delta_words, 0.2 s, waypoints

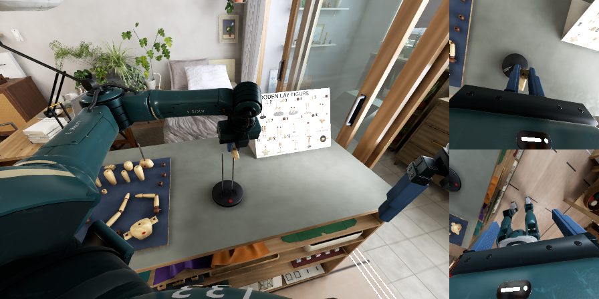R 268 207 99, 0 100 0, 85 0 -52, 110. L 29 341 442, -9 91 40, 97 -1 24, 18. Base. Head 31 38. Camera 570, 0 62 78, 100 0 0

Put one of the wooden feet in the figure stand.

L down 14 tipaway 2 close 2 B500500500
